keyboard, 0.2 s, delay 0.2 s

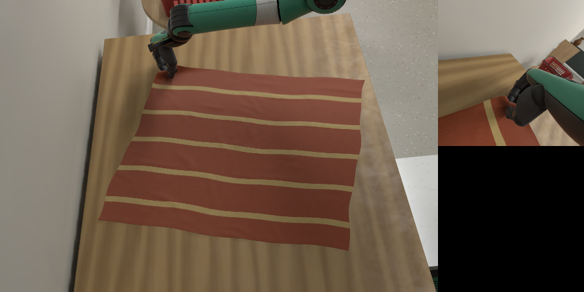R -272 1285 1671, 0 100 0, -49 0 87, 12, tips 22 45 151, 30 76 153, 6 79 153. Camera 1304, -7 69 72, 100 10 0

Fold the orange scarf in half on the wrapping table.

> x6 thumb 0 2 0 index 0 -1 0 middle 0 -1 0
